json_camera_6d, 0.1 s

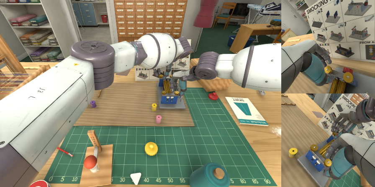R 207 -9 718, 0 75 66, -32 -63 71, 34, tips 21 31 153, 33 85 154, 9 85 154. L 139 -125 848, 0 75 67, 68 49 -55, 34, tips 21 -31 154, 34 -85 154, 9 -86 155. Base. Head 0 41. Camera 584, 0 -75 -66
{"right": {"position": [0.207, -0.009, 0.718], "rotation": [-0.948, 0.211, -0.238, -0.318, -0.625, 0.713], "gripper": 0.034, "thumb": [0.021, 0.031, 0.153], "index": [0.033, 0.085, 0.154], "middle": [0.009, 0.085, 0.154]}, "left": {"position": [0.139, -0.125, 0.848], "rotation": [0.737, -0.450, 0.504, 0.676, 0.491, -0.550], "gripper": 0.034, "thumb": [0.021, -0.031, 0.154], "index": [0.034, -0.085, 0.154], "middle": [0.009, -0.086, 0.155]}, "base": [0.000, 0.000, 0.000], "head": [0.000, 0.722]}

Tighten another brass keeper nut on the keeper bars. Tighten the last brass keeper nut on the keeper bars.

{"right": {"position": [0.207, -0.008, 0.719], "rotation": [-0.948, 0.211, -0.238, -0.318, -0.625, 0.713], "gripper": 0.034, "thumb": [0.021, 0.031, 0.153], "index": [0.033, 0.086, 0.155], "middle": [0.009, 0.085, 0.154]}, "left": {"position": [0.139, -0.123, 0.848], "rotation": [0.738, -0.445, 0.507, 0.675, 0.493, -0.549], "gripper": 0.034, "thumb": [0.021, -0.031, 0.154], "index": [0.034, -0.085, 0.155], "middle": [0.010, -0.085, 0.155]}, "base": [0.000, 0.000, 0.000], "head": [0.000, 0.724]}
